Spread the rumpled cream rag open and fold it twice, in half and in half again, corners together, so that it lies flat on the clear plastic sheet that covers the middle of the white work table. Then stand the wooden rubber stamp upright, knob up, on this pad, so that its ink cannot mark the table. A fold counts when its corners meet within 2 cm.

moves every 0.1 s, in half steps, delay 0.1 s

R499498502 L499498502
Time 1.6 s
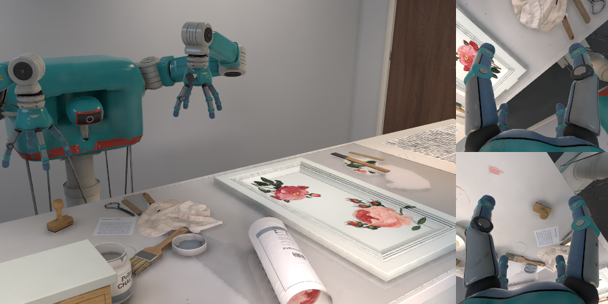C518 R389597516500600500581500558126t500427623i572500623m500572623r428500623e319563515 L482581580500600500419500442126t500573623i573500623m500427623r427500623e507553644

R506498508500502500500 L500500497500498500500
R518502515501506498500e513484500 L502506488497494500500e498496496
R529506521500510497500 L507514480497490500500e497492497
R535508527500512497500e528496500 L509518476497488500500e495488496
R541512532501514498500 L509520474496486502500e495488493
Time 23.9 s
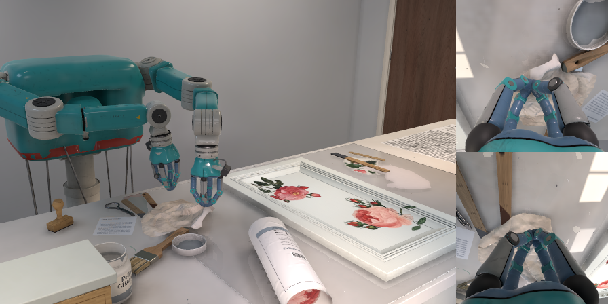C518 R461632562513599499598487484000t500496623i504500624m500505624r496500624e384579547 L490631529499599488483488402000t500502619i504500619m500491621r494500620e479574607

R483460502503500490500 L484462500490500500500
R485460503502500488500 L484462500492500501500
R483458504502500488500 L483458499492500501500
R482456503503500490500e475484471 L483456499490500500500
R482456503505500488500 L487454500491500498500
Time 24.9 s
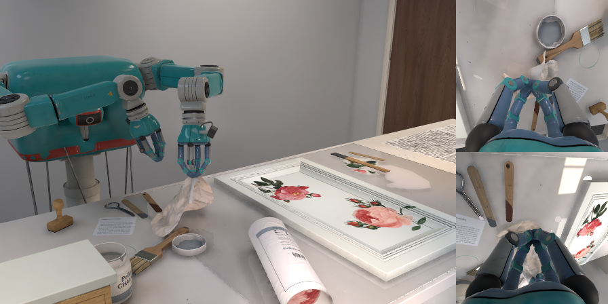C518 R453610563534594506593467482000t500496623i504500624m500505624r496500624e370574532 L482610528501596471483472406000t500502619i504500619m500491621r494500620e488564615

R491466505505500491500 L490464502494500498500
R492468504504500493500 L492468504494500498500
R493472505504500493500 L492474504496500499500
R495478503502500494500 L495478503497500500500
L496486502
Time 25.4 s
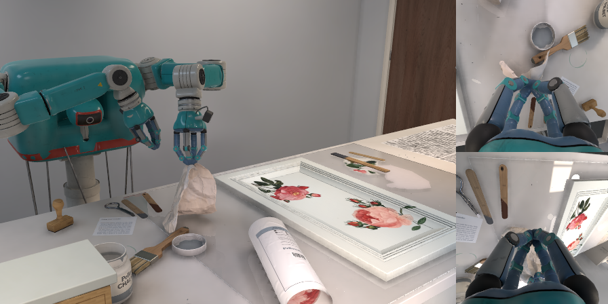C518 R451602564542590510590461481000t500496623i504500624m500505624r496500624e366573529 L480602528502594466483467407000t500502619i504500619m500491621r494500620e490560617

R499494502
hold
hold
hold
hold
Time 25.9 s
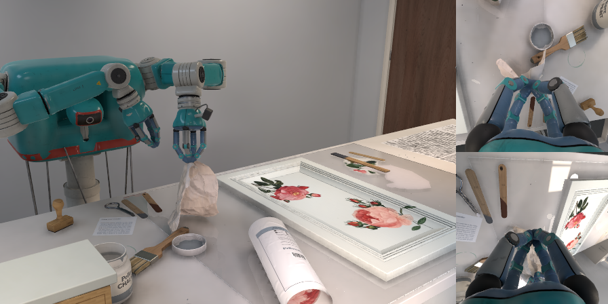C518 R451601563542590510590460481000t500496623i504500624m500505624r496500624e365572528 L480601528502594466483467407000t500502619i504500618m500491621r494500620e490560617

hold
hold
hold
hold
hold
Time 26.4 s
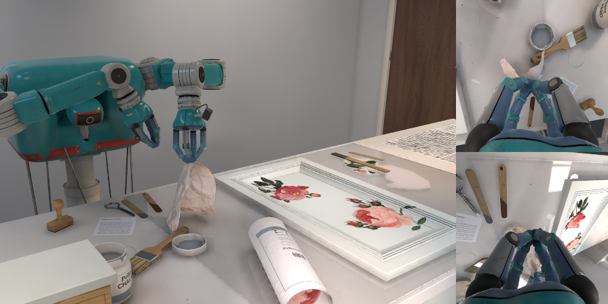C518 R451601564542590510590460481000t500496623i504500624m500505624r496500624e365572528 L480601528502594466483467407000t500502619i504500619m500491621r494500620e490560617

hold
hold
hold
hold
hold
